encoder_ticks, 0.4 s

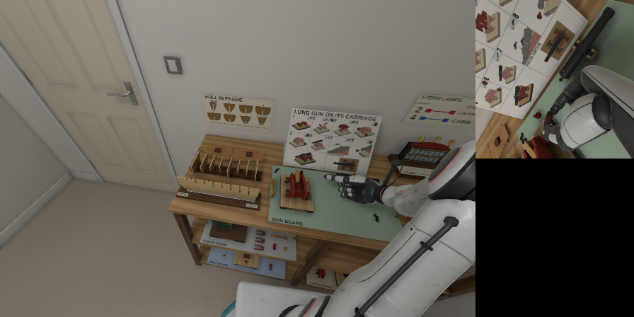R joints 41 31 113 62 59 -32, 626 -169 885, 41 87 -28, 58 -48 -66, 12, tips 22 43 177, 22 89 179, 9 64 90, -14 60 80, -31 59 73. Torso joints 467. Base. Camera 23 166 1538, 71 9 -70, 13 -99 0
2520,2400,3332,2751,2717,1684,12,22,43,177,22,89,179,9,64,90,-14,60,80,-31,59,73,467,0,0,2048

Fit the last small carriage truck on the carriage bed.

2484,2399,3310,2747,2695,1401,0,23,54,174,23,78,176,9,64,90,-14,61,80,-31,59,73,467,0,0,2048
